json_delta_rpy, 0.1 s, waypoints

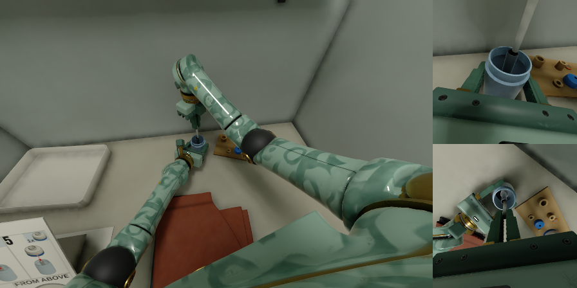R 573 -137 167, 0 0 -100, 48 -88 0, 7. L 578 -140 41, 70 -65 -30, -68 -74 0, 63. Base. Camera 125 -30 600, 58 -25 -77, -39 -92 0

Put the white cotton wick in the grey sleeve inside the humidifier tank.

{"right": {"position": {"x": -0.5, "y": 1.3, "z": -14.9}, "rotation": {"roll": -0.1, "pitch": -0.1, "yaw": 0.0}, "grip": 0.00}, "left": {"position": {"x": -0.3, "y": 0.3, "z": 0.2}, "rotation": {"roll": 0.0, "pitch": 0.1, "yaw": 0.0}, "grip": 0.48}, "base": {"forward": 0.0, "left": -0.1, "turn_left": 0.0}}
